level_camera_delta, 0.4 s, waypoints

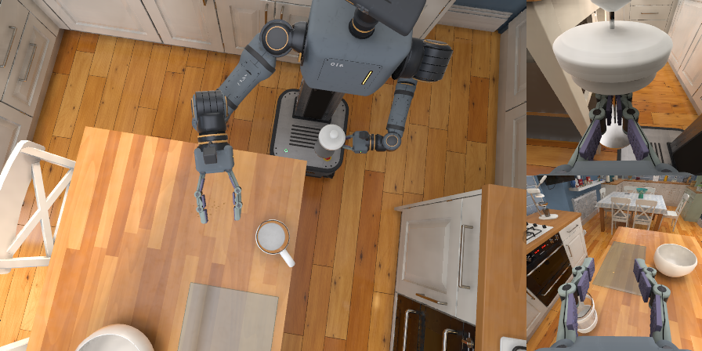R -91 726 46, 9 26 -96, -100 0 -9, 58. L 261 1265 357, -96 26 7, 7 0 100, 4. Camera 2062, 0 98 18, 100 0 0

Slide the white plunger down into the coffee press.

R500500500500500500500 L500467500500500500496
